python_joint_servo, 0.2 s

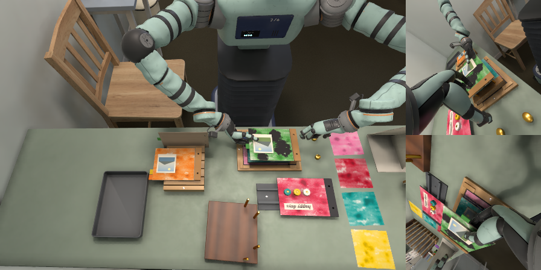R joints 117 58 -130 116 88 20 171, 512 -33 80, 28 95 9, 5 8 -100, 2, tips 13 31 104, 20 45 105, 6 45 105. L joints 84 73 -66 104 135 -64 -25, 516 152 109, 0 -6 -100, -10 99 -6, 44, tips 13 2 104, 13 -72 98, 5 -37 63. Torso joints 150. Base. Camera 892 -164 883, -45 -6 -89, -2 100 -5
right.servo_j([2.041, 1.021, -2.276, 2.028, 1.538, 0.350, 2.986])
right.gripper.move(0.002)
right.move_thumb(0.013, 0.031, 0.104)
right.move_index(0.020, 0.045, 0.105)
right.move_middle(0.006, 0.045, 0.105)
left.servo_j([1.467, 1.268, -1.147, 1.818, 2.360, -1.124, -0.437])
left.gripper.move(0.044)
left.move_thumb(0.013, 0.002, 0.104)
left.move_index(0.013, -0.072, 0.098)
left.move_middle(0.005, -0.037, 0.063)
torso.move(0.150)
base.move(0.000, 0.000, 0.000)

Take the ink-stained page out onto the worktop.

right.servo_j([2.048, 1.019, -2.282, 2.032, 1.554, 0.354, 2.971])
right.gripper.move(0.000)
right.move_thumb(0.014, 0.046, 0.099)
right.move_index(0.018, 0.038, 0.102)
right.move_middle(0.005, 0.038, 0.101)
left.servo_j([1.471, 1.176, -1.142, 1.756, 2.371, -1.149, -0.491])
left.gripper.move(0.030)
left.move_thumb(0.013, -0.010, 0.091)
left.move_index(0.014, -0.064, 0.092)
torso.move(0.149)
